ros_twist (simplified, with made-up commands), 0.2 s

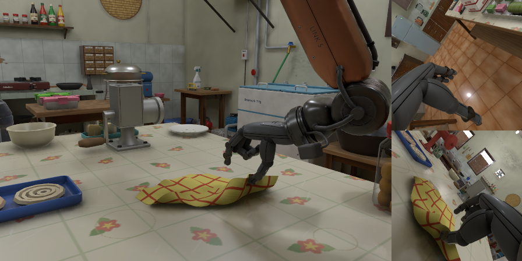R 73 -545 52, 13 -40 -91, 28 -86 42, 27, tips 13 11 104, 12 67 105, 5 36 63, -8 34 55. L 614 -6 243, 0 0 -100, -100 0 0, 81, tips 13 10 103, 18 -89 104, 3 -89 105, -11 -90 102. Camera 437 -160 232, -56 -80 -21, -82 57 1

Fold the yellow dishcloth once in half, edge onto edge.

right_twist: {linear: {x: 0.008, y: -0.019, z: 0.067}, angular: {x: 0.71, y: 0.22, z: -0.02}}
right_gripper: {position: 0.027}
right_thumb: {thumb_x: 0.000, thumb_y: 0.000, thumb_z: 0.000}
right_index: {index_x: 0.000, index_y: 0.000, index_z: 0.000}
right_middle: {middle_x: 0.000, middle_y: 0.000, middle_z: 0.000}
right_ring: {ring_x: 0.000, ring_y: 0.000, ring_z: 0.000}
left_twist: {linear: {x: 0.000, y: 0.000, z: 0.000}, angular: {x: 0.00, y: 0.00, z: 0.00}}
left_gripper: {position: 0.081}
left_thumb: {thumb_x: 0.000, thumb_y: 0.000, thumb_z: 0.000}
left_index: {index_x: 0.000, index_y: 0.000, index_z: 0.000}
left_middle: {middle_x: 0.000, middle_y: 0.000, middle_z: 0.000}
left_ring: {ring_x: 0.000, ring_y: 0.000, ring_z: 0.000}
